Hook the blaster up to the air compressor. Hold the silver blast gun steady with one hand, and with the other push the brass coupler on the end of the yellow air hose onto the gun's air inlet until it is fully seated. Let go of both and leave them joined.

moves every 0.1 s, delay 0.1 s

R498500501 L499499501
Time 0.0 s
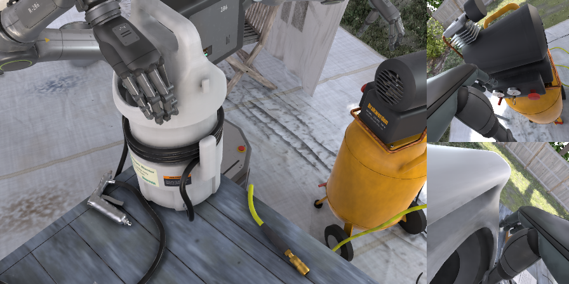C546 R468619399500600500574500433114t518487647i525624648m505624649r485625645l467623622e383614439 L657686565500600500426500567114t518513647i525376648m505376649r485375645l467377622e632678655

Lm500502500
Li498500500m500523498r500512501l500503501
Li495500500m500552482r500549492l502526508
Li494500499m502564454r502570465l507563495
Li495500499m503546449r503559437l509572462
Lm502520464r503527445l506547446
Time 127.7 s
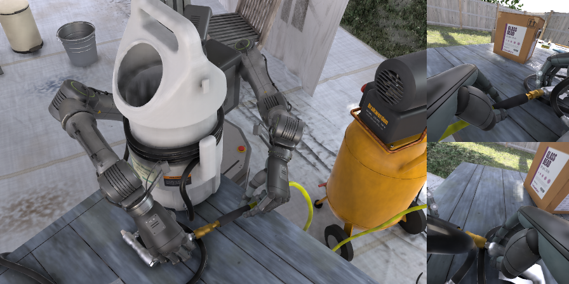C546 R484712368529592525552507415023t511531647i523572649m505571649r485570645l468569630e406663446 L523710390435571472470509595004t518460648i519430649m508447574r488449567l474451560e556719503

hold
L494496501t506460480r500499499
L493494500
L492491500
L491489500
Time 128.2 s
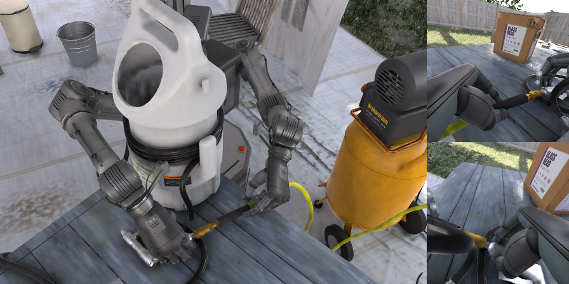C546 R484712368529592525552507415023t511531647i525572649m505571649r485570644l468568629e406663446 L523709390435571472469509595004t518460647i519430649m508447574r488449567l474451560e555719503

L491490500
L491495500
Rt506544482l500499500 L492501500
L492505501
L492508501
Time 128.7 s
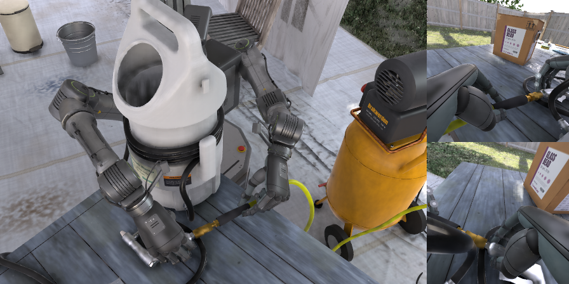C546 R484712368529592525552507415023t511530647i525571649m505571648r485570644l468568629e406663446 L523707389436571472469510595004t518460647i519430649m508447574r488449567l474451560e555716504

L492508501
L492509501
L492510501
L492508501
L491503501
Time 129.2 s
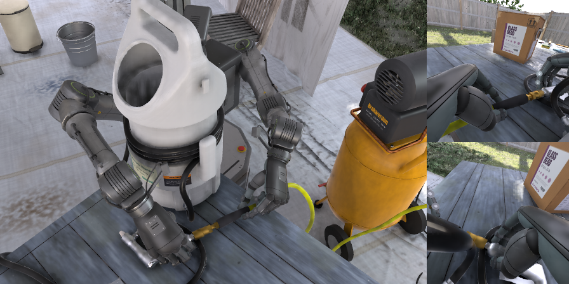C546 R484713368528593525552507415023t510531647i525572649m505571649r485570644l468569629e406663446 L523711389436571472469510595004t518460647i519430649m508447574r488449567l474451560e555720503

Rt508544482m500490496l501498499 L491497501t507460481
L490493500
L490490500
L490489500
Rt512543483i499477490m500489495r501495498l500500501 L489488500
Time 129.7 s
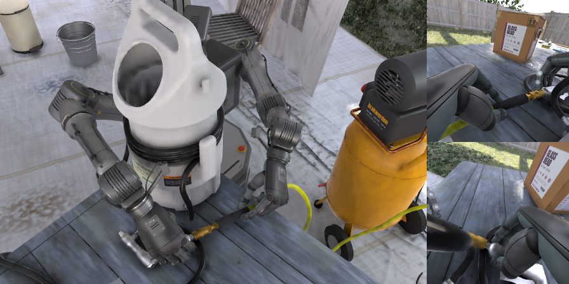C546 R484713368528593525552507415023t509531647i525572649m505571649r485571645l468569629e406663446 L522711389435571472469510595004t518460647i519430649m508447574r488449567l474451560e555719503

L489488500t505461481
L490489500
Ri498478491l500498499 L490494501
L491500501
L491505501
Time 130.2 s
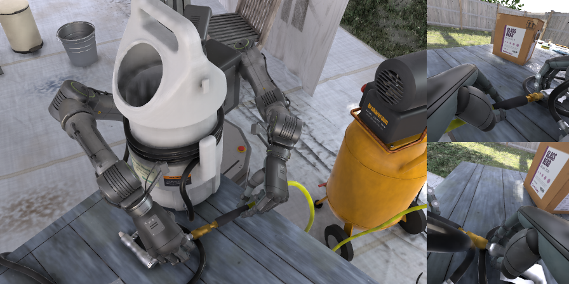C546 R484712367529592525552507415023t510530647i525571649m504571648r485570644l467569630e406663446 L522707388436571472469509595004t517460647i519430649m508447574r488449567l474451560e554714504

L491507501
L491508502
L491508502
L491509502
L491508501
